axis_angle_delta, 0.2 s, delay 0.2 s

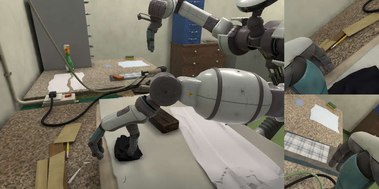R 646 -306 233, -1 1 -100, -23 -97 -1, 52, tips 22 21 153, 30 94 154, 6 94 154. L 999 360 27, 12 -2 -99, -98 18 -12, 71, tips 22 -12 153, 30 -103 155, 6 -103 154. Camera 1053 833 402, -27 -89 -37, -96 29 -2

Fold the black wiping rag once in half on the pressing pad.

right gripper: 5.3; thumb: 0.0 0.0 0.0; index: 0.0 0.1 0.1; middle: 0.0 0.1 0.0
left position: 0.2 0.1 0.0; rotation: 0.31 -0.94 0.10 0.2; gripper: 7.1; thumb: -0.1 -0.1 0.0; index: 0.0 0.0 0.0; middle: 0.0 0.0 0.0
